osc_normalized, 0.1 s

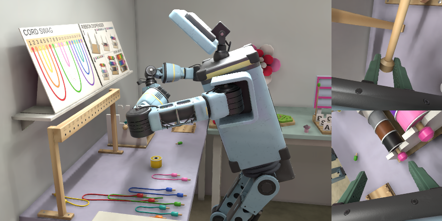R 484 -358 168, -15 50 -85, 86 -36 -36, 82. L 489 28 178, 67 -6 -74, -74 3 -67, 24. Base. Camera 55 1424 685, 18 -94 -29, -98 -19 -2

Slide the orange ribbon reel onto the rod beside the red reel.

[-0.007, -0.122, -0.021, -0.109, 0.095, -0.192, -0.49, -0.008, -0.078, -0.015, 0.002, -0.001, 0.025, 1.00, 0.000, 0.000, 0.000]
